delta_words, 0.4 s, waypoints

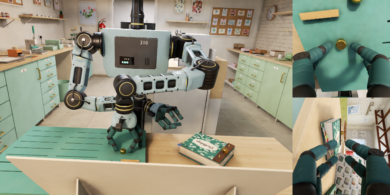R 144 371 759, 73 12 -68, 10 -99 -7, 13, tips 18 -14 131, 19 15 131, -19 15 131, -19 -14 131. L -62 401 616, 0 100 0, -99 0 10, 32, tips 19 24 131, 19 -24 131, -19 -56 131, -19 56 131. Base. Camera 441, 1 33 94, 100 -4 0

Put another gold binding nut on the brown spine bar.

R right 0 tipaway 0 close 1t500500500i500500500m500500500r500500500 L right 0 close 6t500496500i500503500m500500500r500500500 B500501500
